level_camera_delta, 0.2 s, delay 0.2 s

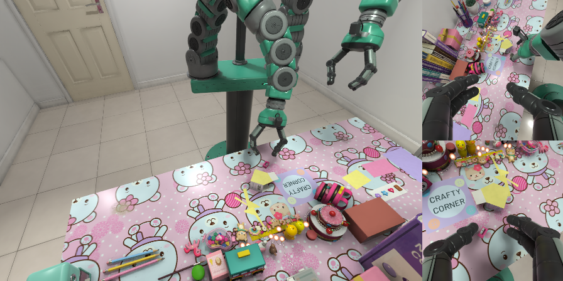R 161 512 484, -18 87 -46, -98 -17 7, 46, tips 0 -32 146, 12 31 146, -12 31 147. L 360 289 534, -33 84 -43, -56 20 81, 45, tips 0 31 146, 12 -30 147, -12 -30 147. Camera 604, -4 68 73, 100 5 0

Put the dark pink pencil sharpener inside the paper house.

R476489488503466495512t500494500i500508500m500507500 L447584494500500500499t500500499i500500500m500500500
